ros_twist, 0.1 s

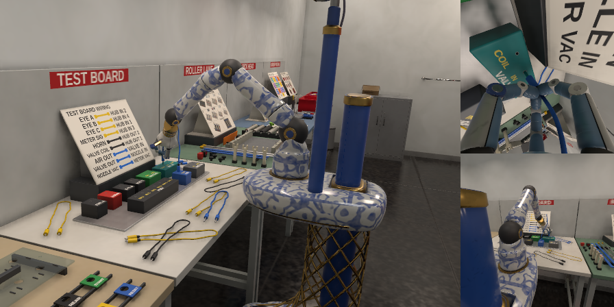R 683 -125 108, 42 -42 -81, 57 -57 59, 1, tips 0 -6 130, 9 4 134, -10 3 134. Base. Camera -202 1513 597, 31 -92 -25, -94 -33 5

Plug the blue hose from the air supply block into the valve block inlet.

twist: {linear: {x: -0.002, y: 0.003, z: -0.023}, angular: {x: 0.28, y: 0.22, z: 0.00}}
gripper: {position: 0.003}
thumb: {thumb_x: 0.000, thumb_y: 0.000, thumb_z: 0.000}
index: {index_x: 0.000, index_y: 0.000, index_z: 0.000}
middle: {middle_x: 0.000, middle_y: 0.000, middle_z: 0.000}
cmd_vel: {linear: {x: 0.000, y: 0.000}, angular: {z: 0.00}}
